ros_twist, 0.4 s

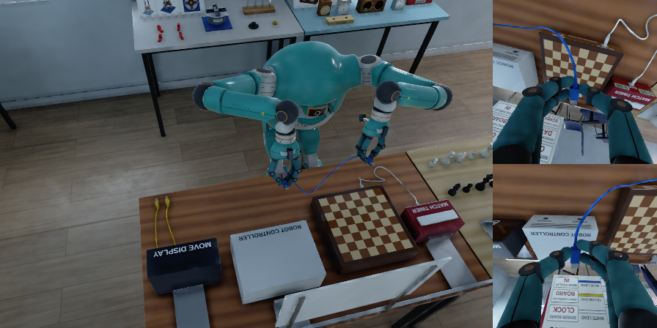R 554 -283 276, 34 -3 -94, -5 100 -5, 7, tips 0 -12 145, 12 11 146, -12 13 147. L 517 31 267, 30 -13 -94, -11 98 -17, 7, tips 0 13 145, 12 -9 146, -12 -13 146. Base. Camera 1158 -575 1178, -60 16 -78, 23 97 2

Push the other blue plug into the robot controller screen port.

right_twist: {linear: {x: 0.000, y: 0.000, z: -0.001}, angular: {x: 0.00, y: 0.00, z: 0.00}}
right_gripper: {position: 0.000}
right_thumb: {thumb_x: 0.000, thumb_y: 0.000, thumb_z: 0.000}
right_index: {index_x: 0.000, index_y: 0.000, index_z: 0.000}
right_middle: {middle_x: 0.000, middle_y: 0.000, middle_z: 0.000}
left_twist: {linear: {x: 0.019, y: 0.016, z: 0.019}, angular: {x: 0.04, y: -0.08, z: -0.20}}
left_gripper: {position: 0.000}
left_thumb: {thumb_x: 0.000, thumb_y: 0.000, thumb_z: 0.000}
left_index: {index_x: 0.000, index_y: 0.000, index_z: 0.000}
left_middle: {middle_x: 0.000, middle_y: 0.000, middle_z: 0.000}
cmd_vel: {linear: {x: 0.000, y: 0.000}, angular: {z: 0.000}}
